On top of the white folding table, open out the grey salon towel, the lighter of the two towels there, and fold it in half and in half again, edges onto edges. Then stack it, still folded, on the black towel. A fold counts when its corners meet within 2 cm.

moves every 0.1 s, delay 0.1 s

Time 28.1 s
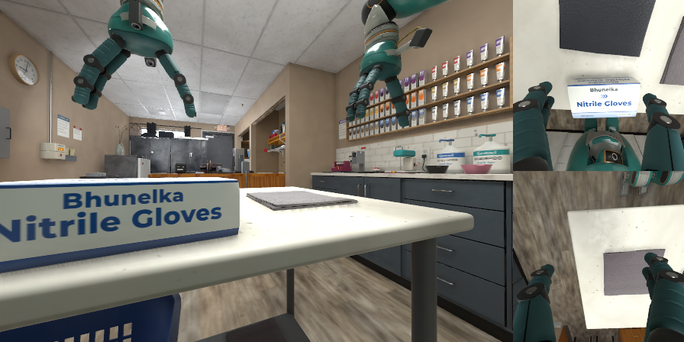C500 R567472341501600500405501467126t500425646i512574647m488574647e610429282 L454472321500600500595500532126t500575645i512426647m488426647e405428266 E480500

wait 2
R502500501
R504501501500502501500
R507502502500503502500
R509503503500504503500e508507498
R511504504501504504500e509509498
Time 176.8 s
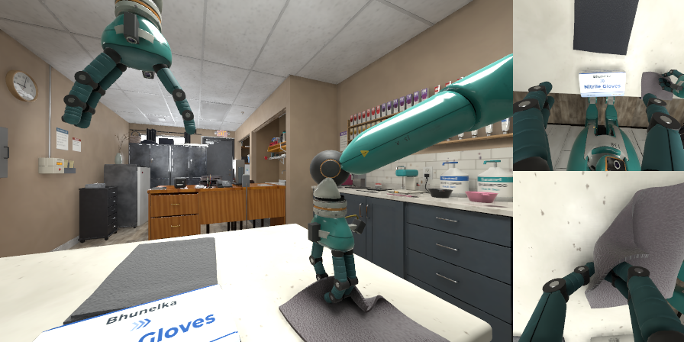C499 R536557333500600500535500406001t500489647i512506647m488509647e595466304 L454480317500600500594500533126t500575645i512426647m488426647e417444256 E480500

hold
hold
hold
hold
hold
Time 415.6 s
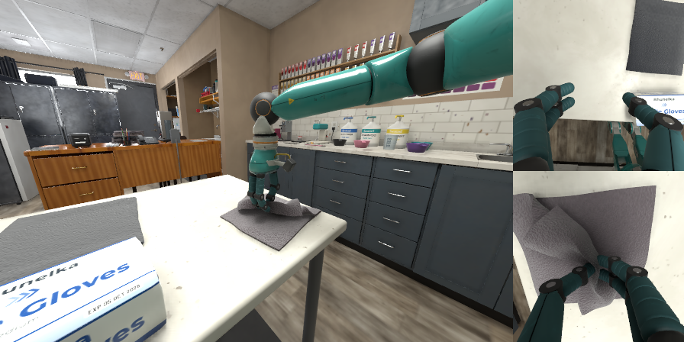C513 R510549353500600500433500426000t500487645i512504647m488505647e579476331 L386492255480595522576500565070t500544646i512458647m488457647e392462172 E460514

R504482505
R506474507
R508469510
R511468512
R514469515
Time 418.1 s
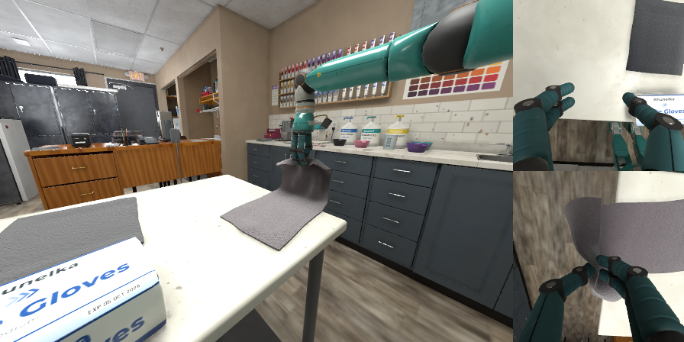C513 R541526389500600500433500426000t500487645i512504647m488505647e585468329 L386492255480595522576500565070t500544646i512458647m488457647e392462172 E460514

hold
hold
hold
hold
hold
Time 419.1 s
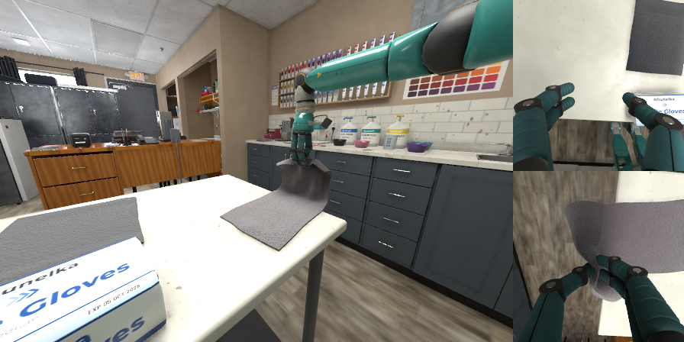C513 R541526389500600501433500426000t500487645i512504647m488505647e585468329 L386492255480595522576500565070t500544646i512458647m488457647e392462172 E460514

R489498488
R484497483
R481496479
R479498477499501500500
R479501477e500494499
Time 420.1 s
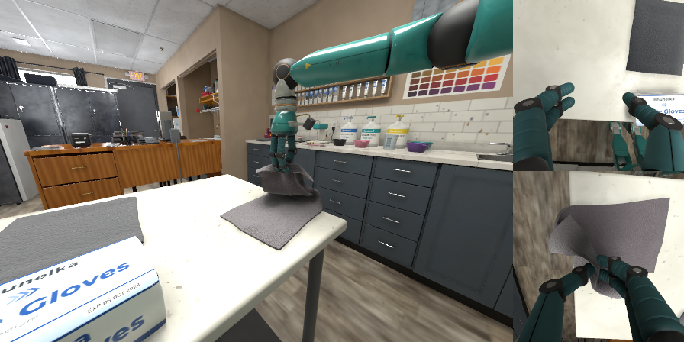C513 R523528367500600500432500427000t500488645i512504647m488505647e586466329 L386491255480595523576500565070t500544646i512458647m488457647e392462172 E460514

R483516480
R483519482
R484521483
R486523485
R488524487
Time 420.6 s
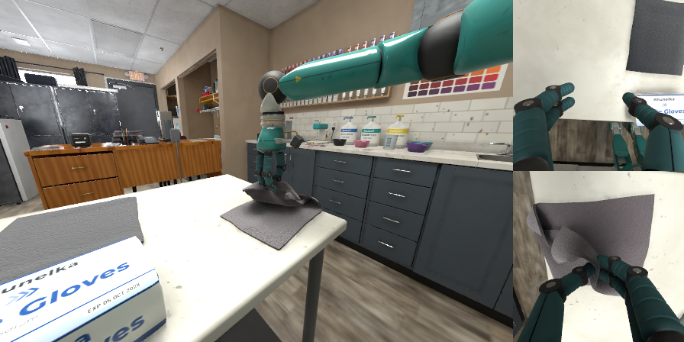C513 R514538357500600500432500427000t500488645i512504647m488505647e583470330 L386492255480595522576500565070t500544646i512458647m488457647e392462172 E460514

R491522489
R494518492
R495513495
R497509497
R499505498
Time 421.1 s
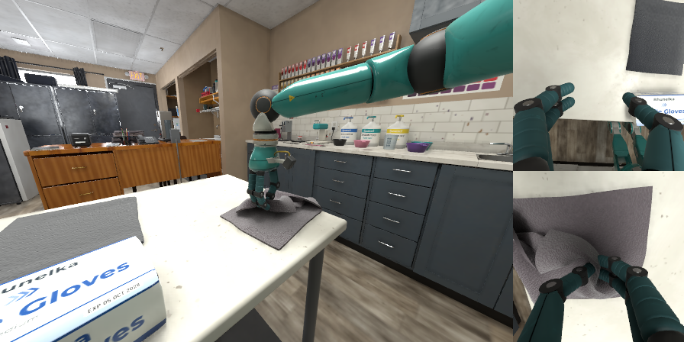C513 R510548353500600500432499426000t500488645i512504647m488505647e579475331 L386492255480595522576500565070t500544646i512458647m488457647e392462172 E460514

hold
hold
R501494503500503500500
R504487505501506500500
R506481507501509500500
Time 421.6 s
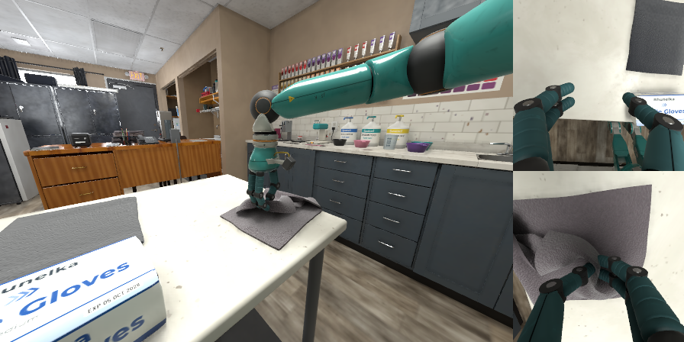C513 R510547353500600500430500429000t500488645i512504647m488505647e579475331 L386492255480595522576500565070t500544646i512458647m488457647e392462172 E460514

R507479508500511499500
R508478511500514499500
R510479511500515500500
R510480511500516500500
R510481512500516500500
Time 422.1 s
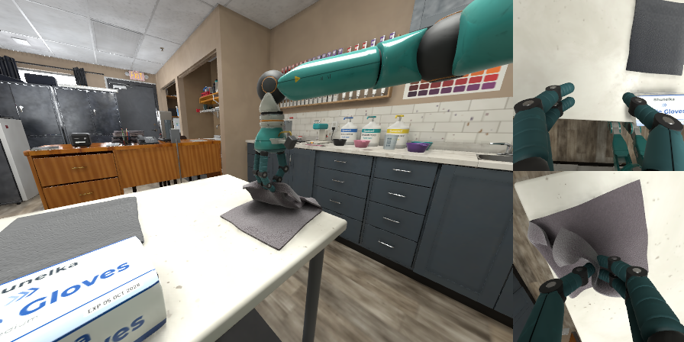C513 R515536358500600501415501447000t500488645i512504647m488505647e582470330 L386492255480595522576500565070t500544646i512458647m488457647e392462172 E460514

R511483512500516500500
R511485512500517500500
R511487512500517500500
R510489512500516500500
R509491510500513500500
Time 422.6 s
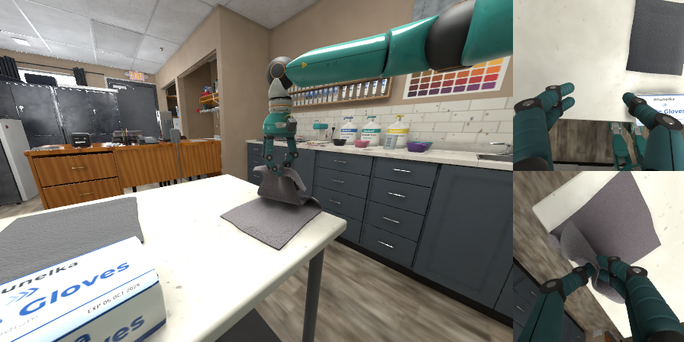C513 R520528365500600500403500476000t500488645i512503647m488505647e585466329 L386492255480595522576500565070t500544646i512458647m488457647e392462172 E460514

R507494508500510500500
R506496506500508500500
R504497504500506499500
R502498502
hold
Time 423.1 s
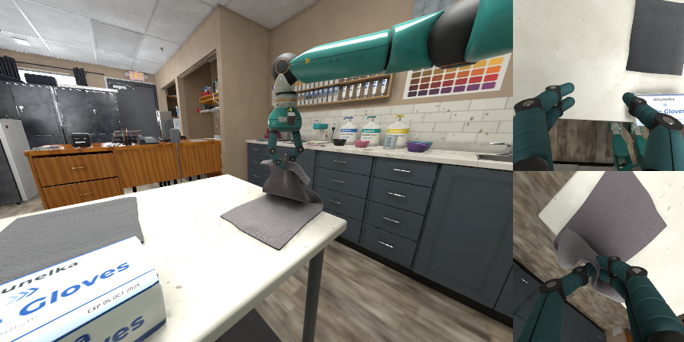C513 R523525368501600500400501492000t500488645i512503647m488505647e586465328 L386492255480595522576500565070t500544646i512458647m488457647e392462172 E460514

hold
hold
hold
hold
hold
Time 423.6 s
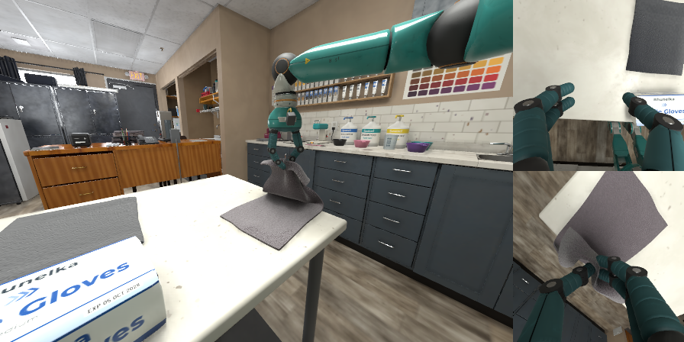C513 R523525368501600500400501492000t500488645i512503647m488505647e586465328 L386492255480595522576500565070t500544646i512458647m488457647e392462172 E460514

hold
hold
hold
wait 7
R499499500
R498497498500498501500
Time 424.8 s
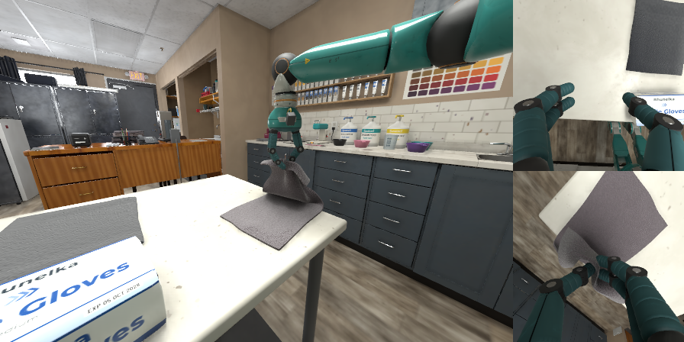C513 R523525368501600500400501492000t500488645i512503647m488505647e586465329 L386492255480595522576500565070t500544646i512458647m488457647e392462172 E460514

R496495495500496501500
R494493493500494500500
R493492492500493500500
R493492492500494501500
R495494494500495501500
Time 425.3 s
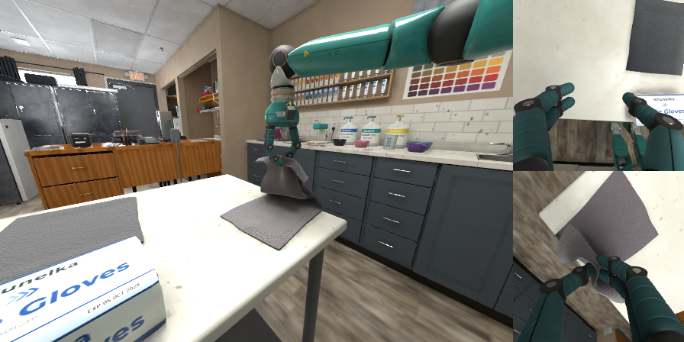C513 R520522365500600500402500482000t500488645i512503647m488505647e585464328 L386492255480595522576500565070t500544646i512458647m488457647e392462172 E460514

R497496496499496500500
R497497497499497500500
hold
hold
hold
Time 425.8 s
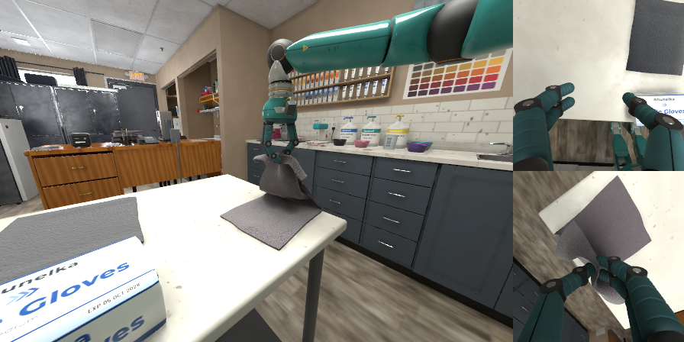C513 R519520363499600500403499477000t500488645i512503647m488505647e585464329 L386492255480595522576500565070t500544646i512458647m488457647e392462172 E460514

hold
hold
hold
hold
hold
R497503496500499500500
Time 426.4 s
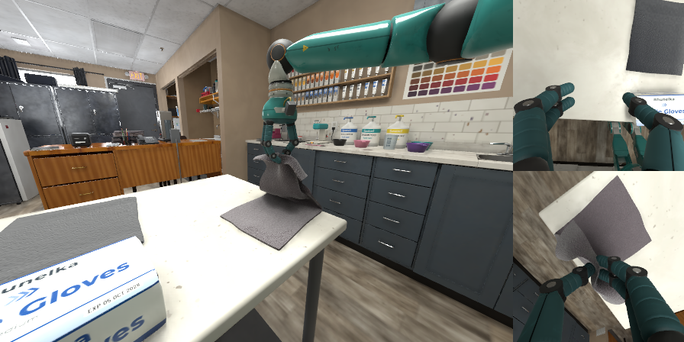C513 R519520363499600500403499477000t500488645i512503647m488505647e585464329 L386492255480595522576500565070t500544646i512458647m488457647e392462172 E460514

R492507491501498500500
R488511486501497499500e495500501
R487513484500497499500
R487514485500497500500
R487518485500497500500
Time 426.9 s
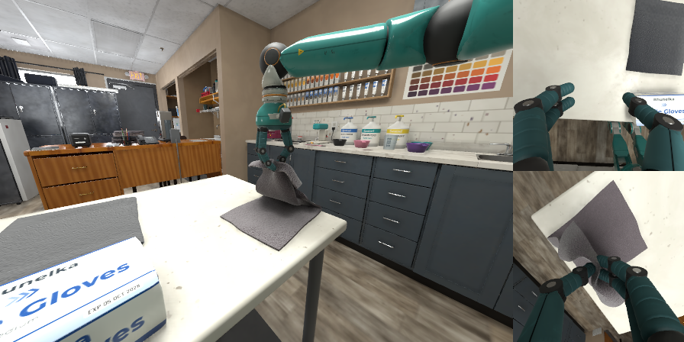C513 R515524358500600500404500473000t500488645i512503647m488505647e583464329 L386492255480595523576500565070t500544646i512458647m488457647e392462172 E460514

R488519487500497500500
R489520487500497500500
R489520488500496500500
R490520490500495501500
R493519492500495501500
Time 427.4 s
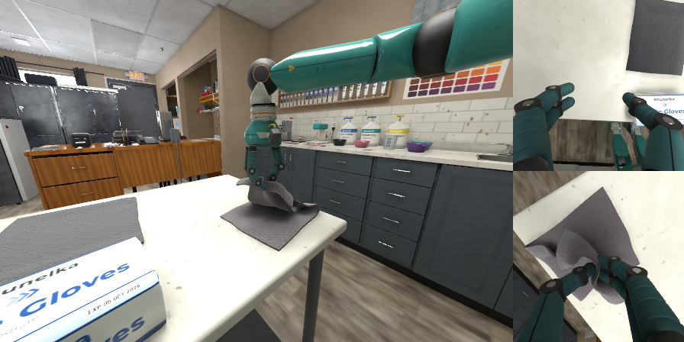C513 R508535351500600501406501467000t500488645i512503647m488505647e579469330 L386492255480595522576500565070t500544646i512458647m488457647e392462172 E460514

R495515494500495500500
R496511496
R498508497500498500500
R499504499
hold
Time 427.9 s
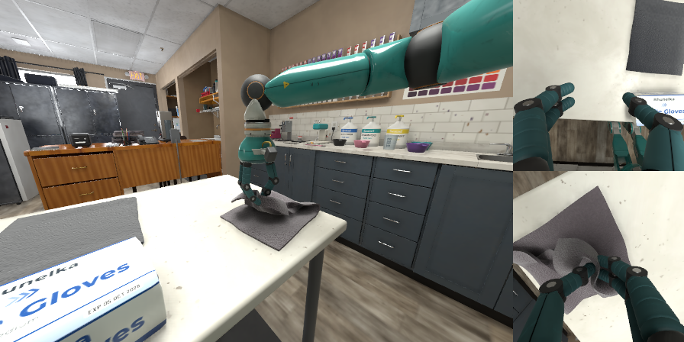C513 R505542348500600500408500461000t500488645i512504647m488504647e577473331 L386492255480595522576500565070t500544646i512458647m488457647e392462172 E460514

R500500500
hold
hold
R500503500500498500500
R499507499500496500500
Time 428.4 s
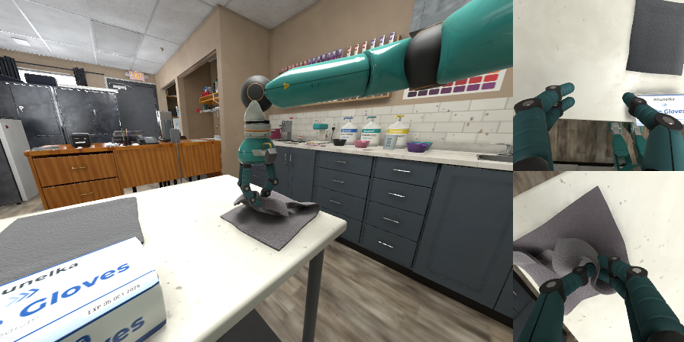C513 R505543347500600500408500460000t500488645i512504647m488504647e577473331 L386492255480595522576500565070t500544646i512458647m488457647e392462172 E460514

R499511498500495500500
R499513498500494500500
R498512498500495500500
R498509499500496500500
R499506500500497500500
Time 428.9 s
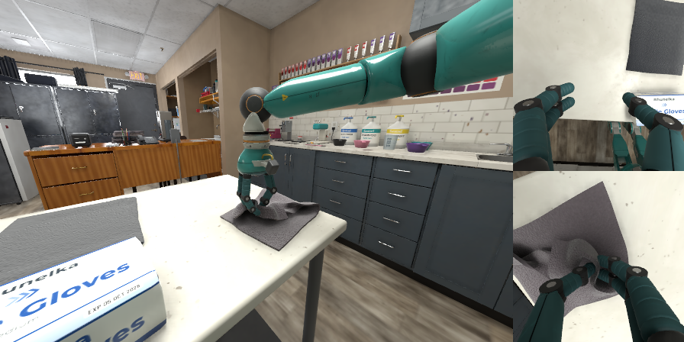C513 R505548347500600500412500452000t500488645i512504647m488504647e576476331 L386492255480595522576500565070t500544646i512458647m488457647e392462172 E460514

R500505500500498500500
hold
R500501499500499500500
hold
R500500500
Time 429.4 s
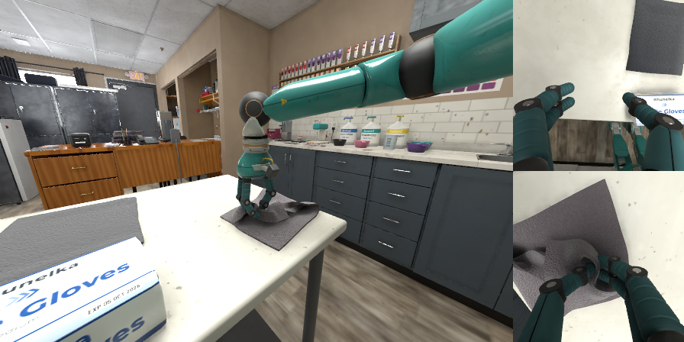C513 R504550346500600500414500449000t500488645i512504647m488504647e576477331 L386492255480595522576500565070t500544646i512458647m488457647e392462172 E460514

Rm500488494
R500502501499500500500t500507496i500497497m500498497
R500504501t500490500i500516500m500516500
R500505500t500478500i500523500m500527500
R499504499t500476501i500527500m500528500
R497502497500501500500t500481500i500520500m500519500
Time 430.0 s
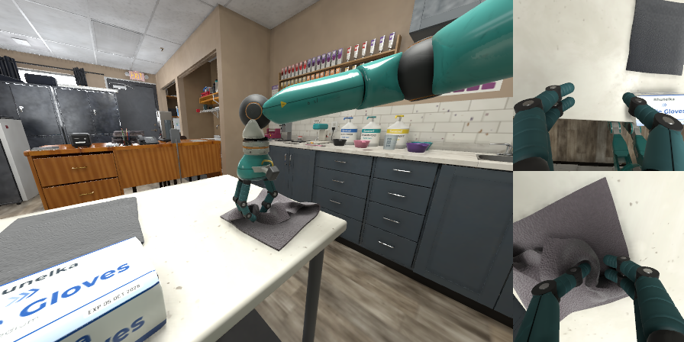C513 R504551347500600500414500449028t500475645i512519647m488521647e575477331 L386492255480595522576500565070t500544646i512458647m488457647e392462172 E460514

R495501495t500488500i500511500m500508500
R494500492t500492500
R492500490t500496500
R490500489t500499500
R489500488t500502500
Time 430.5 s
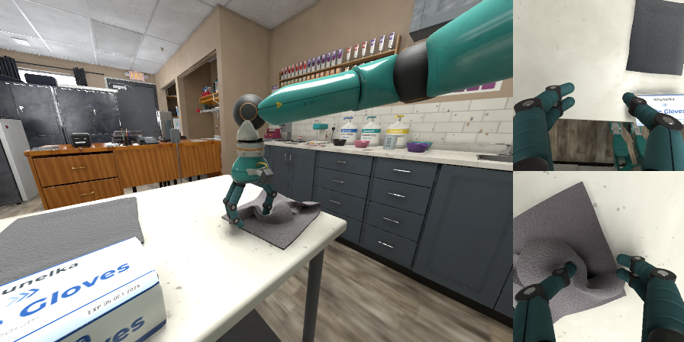C513 R501552343500600500413500450058t500459645i512534647m488534647e573478331 L386492255480595522576500565070t500544646i512458647m488457647e392462172 E460514

R488499487t500505500
R488497487t500505500
R489491488t500504500
R492485491
R497479497
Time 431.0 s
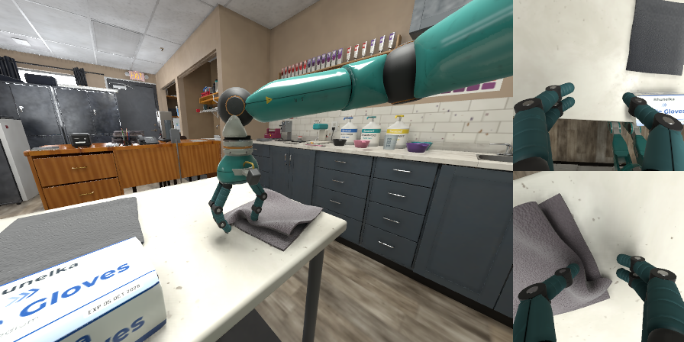C513 R495549336500600500414500450053t500464645i512534647m488534647e568479332 L386492255480595522576500565070t500544646i512458647m488457647e392462172 E460514

R503474503500499500500t500501500
R511470507500496500500e511481499
R517469510500493500500
R523472513499489500500
R526477515499486500500
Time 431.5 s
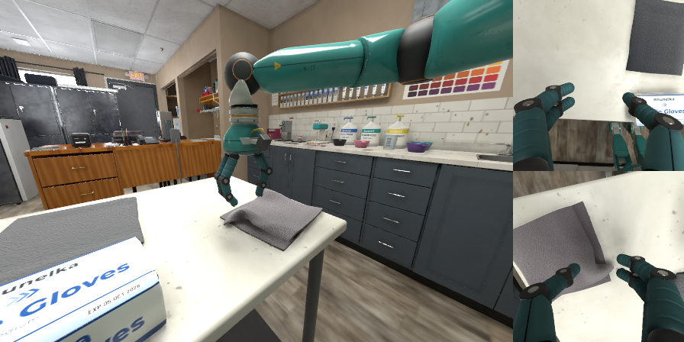C513 R500534339500600500418500443052t500465645i512534647m488534647e573471332 L386492255480595523576500565070t500544646i512458647m488457647e392462172 E460514

R524483514500486500500
R520487510500489499500
R514490507500492499500
R510493505500494500500
R506497503
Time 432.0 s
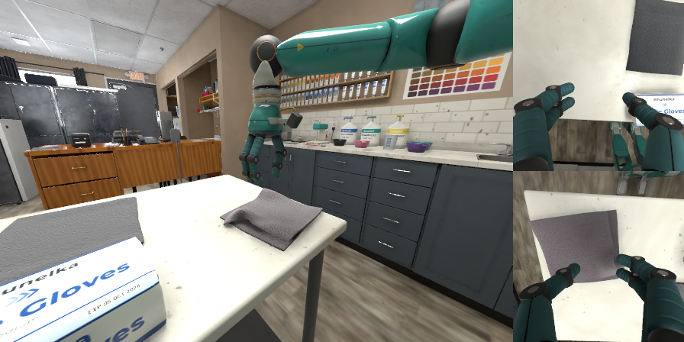C513 R511526345500600500431500427052t500465645i512534647m488534647e583466329 L386492255480595522576500565070t500544646i512458647m488457647e392462172 E460514

hold
hold
hold
R499494508
R499488517500499500500
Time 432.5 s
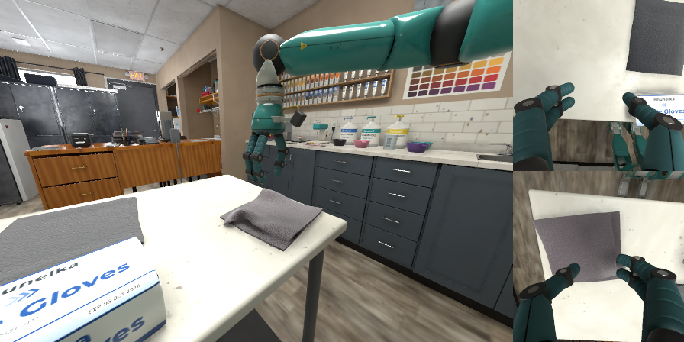C513 R512526345500600499432500426052t500465645i512534647m488534647e584465329 L386492255480595522576500565070t500544646i512458647m488457647e392462172 E460514

R498482525500498500500
R498480528
R498481526501499500500
R499485521501499500500
R499489515
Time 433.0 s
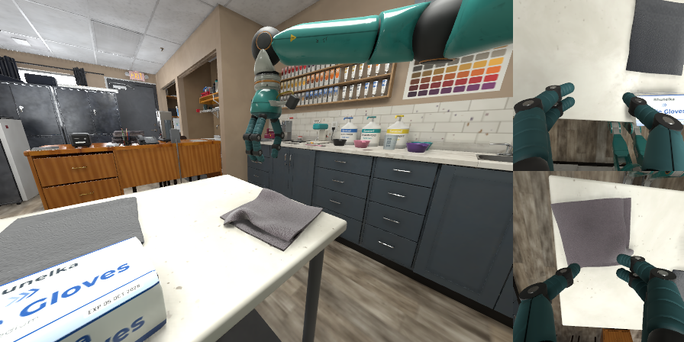C513 R511516359500600500434500425052t500465645i512534647m488534647e579463330 L386492255480595522576500565070t500544646i512458647m488457647e392462172 E460514

R499493510500499500500
R499496505
hold
hold
hold
R503508508
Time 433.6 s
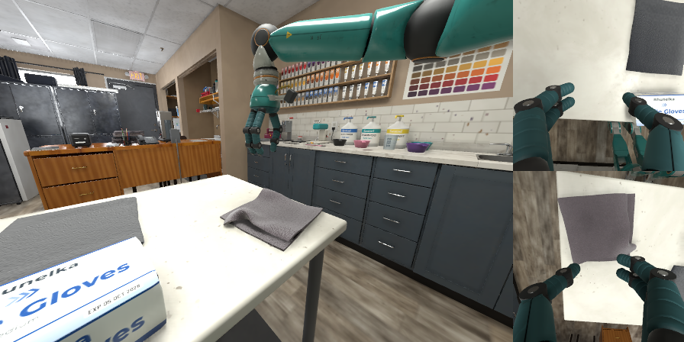C513 R510513363500600500435500424052t500465645i512534647m488534647e576463330 L386492255480595522576500565070t500544646i512458647m488457647e392462172 E460514

R507517517500499500500
R509525524
R511528529501499500500
R512530530501498500500
R511531530
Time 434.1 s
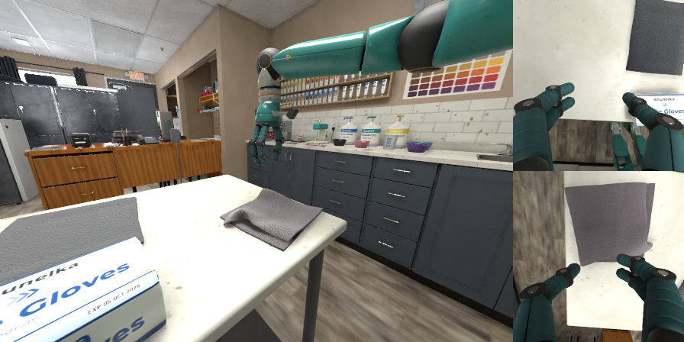C513 R514523372500600500436500423052t500465645i512534647m488534647e575467331 L386492255480595522576500565070t500544646i512458647m488457647e392462172 E460514

R511532529500499500500
R510532527
R506529520501499500500
R503525513
R502518509
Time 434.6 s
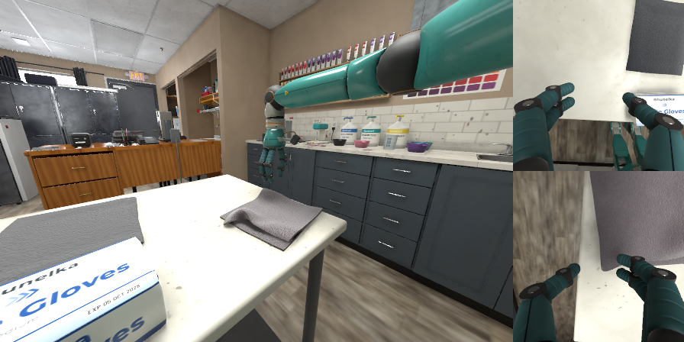C513 R519539387500600500438500422052t500465645i512534647m488534647e568476332 L386492255480595522576500565070t500544646i512458647m488457647e392462172 E460514

R502514507
R502511504
R502508503
R503505504
R504505505
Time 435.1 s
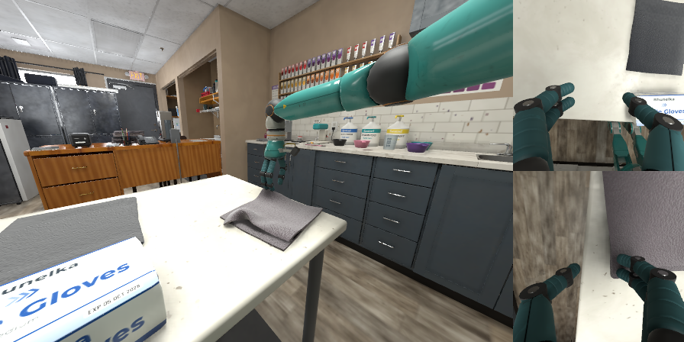C513 R520547391500600501438501421052t500465645i512534647m488534647e565480332 L386492255480595522576500565070t500544646i512458647m488457647e392462172 E460514

R505505506
R505506506
R506506506
R505507506
R504507505
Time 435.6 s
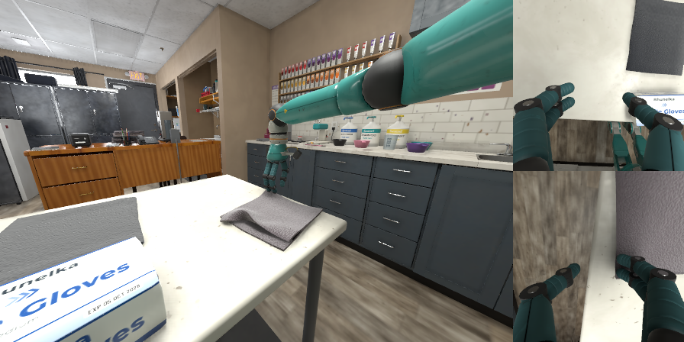C513 R523550394500600501438501421052t500465645i512534647m488534647e563482332 L386492255480595522576500565070t500544646i512458647m488457647e392462172 E460514

R503507504
R502505503
R501504502
hold
hold
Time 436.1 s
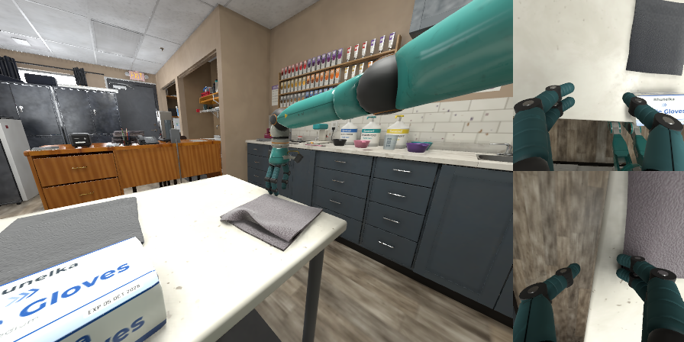C513 R524553396500600501438501421052t500465645i512534647m488534647e561484332 L386492255480595522576500565070t500544646i512458647m488457647e392462172 E460514

hold
R499489497
R497477493
R495469488
R492467482499501500500
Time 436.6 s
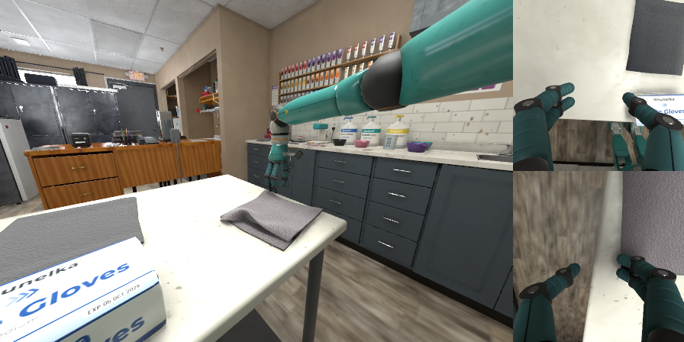C513 R523548395500600501438501421052t500465645i512534647m488534647e564481332 L386492255480595522576500565070t500544646i512458647m488457647e392462172 E460514

R488466476
R485468472500501500500
R484470470500501500500
R484471469499501500500
R484472468499501500500
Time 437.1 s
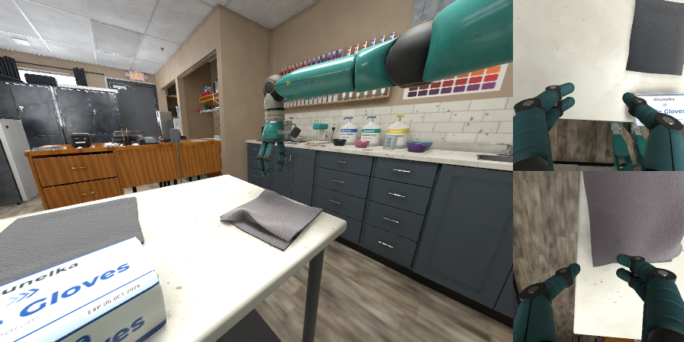C513 R517531381500600501437501422052t500465645i512534647m488534647e573471332 L386492255480595522576500565070t500544646i512458647m488457647e392462172 E460514

R484472469499501500500
R486476474499501500500e501486499
R489481480499501500500
R492487485
R495489489
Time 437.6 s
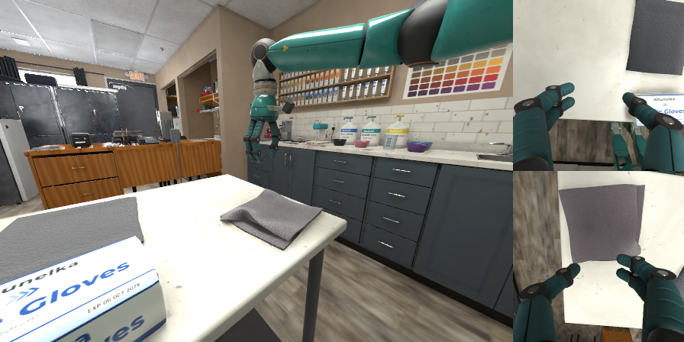C513 R510518366500600500435501424052t500465645i512534647m488534647e575464331 L386492255480595522576500565070t500544646i512458647m488457647e392462172 E460514

R498495494
hold
hold
hold
R499505500499500500500 L500505501
